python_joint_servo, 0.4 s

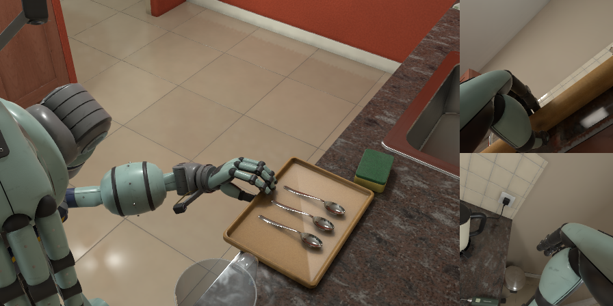R joints 151 21 -91 92 -70 109 -92, 392 -60 441, 0 -1 -100, 93 -36 0, 96, tips 15 -12 123, 21 106 124, 4 106 125, -13 107 122. L joints -31 -5 51 121 146 -43 -113, 311 466 4, 98 12 -17, -17 -1 -99, 24, tips 15 -28 124, 21 -67 125, 4 -68 125, -12 -67 122. Torso joints 355. Camera 661 -182 787, -42 61 -67, 82 58 2
right.servo_j([2.637, 0.365, -1.583, 1.605, -1.227, 1.909, -1.598])
right.gripper.move(0.096)
right.move_thumb(0.015, -0.012, 0.123)
right.move_index(0.021, 0.106, 0.124)
right.move_middle(0.004, 0.106, 0.125)
right.move_ring(-0.013, 0.107, 0.122)
left.servo_j([-0.544, -0.091, 0.897, 2.110, 2.552, -0.754, -1.977])
left.gripper.move(0.024)
left.move_thumb(0.015, -0.028, 0.124)
left.move_index(0.021, -0.067, 0.125)
left.move_middle(0.004, -0.068, 0.125)
left.move_ring(-0.012, -0.067, 0.122)
torso.move(0.355)

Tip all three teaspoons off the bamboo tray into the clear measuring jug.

right.servo_j([2.639, 0.364, -1.583, 1.603, -1.226, 1.911, -1.599])
left.servo_j([-0.464, -0.113, 0.890, 2.013, 2.686, -0.884, -2.138])
left.gripper.move(0.010)
left.move_thumb(0.016, -0.039, 0.122)
left.move_index(0.021, -0.059, 0.125)
left.move_middle(0.004, -0.062, 0.124)
left.move_ring(-0.012, -0.062, 0.122)
